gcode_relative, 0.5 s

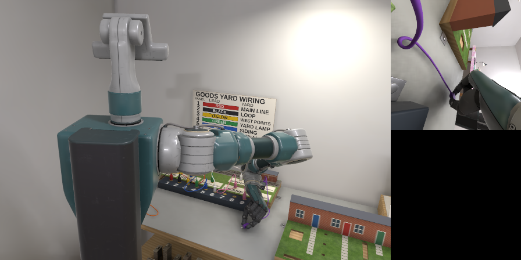R 333 -352 25, -46 52 -72, -75 -66 0, 1, tips 15 34 124, 16 56 125, 7 45 63, -10 42 56, -22 41 51. Camera -616 -199 675, 95 4 -30, 5 -100 2

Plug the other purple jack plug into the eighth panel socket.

G91 G1 X35.3 Y13.8 Z81.1 A-13.3 B-11.5 C3.6 S0.0
M100 (ring) -0.1 1.1 -1.1
